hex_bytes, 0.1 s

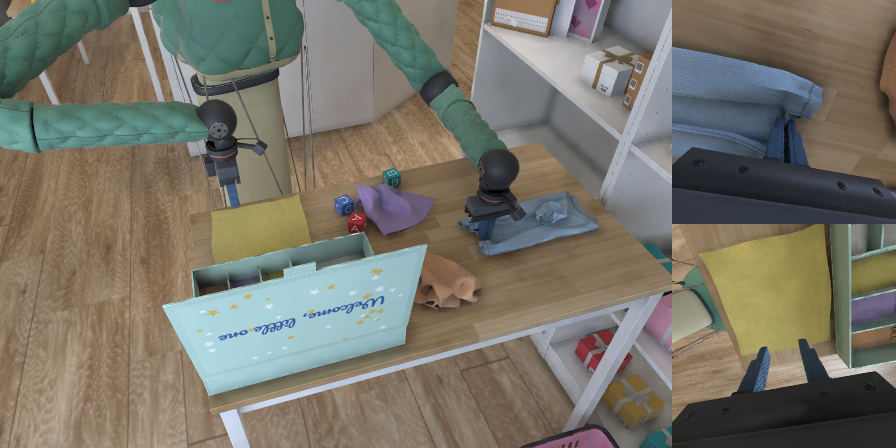R -281 804 967, 0 100 0, 27 0 -96, 40. L 336 948 955, 0 100 0, -96 0 -27, 4. Base. Camera 962, -3 68 73, 100 4 0

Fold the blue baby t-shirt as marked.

800800800800800800A1D800800800800800800FFF800800800
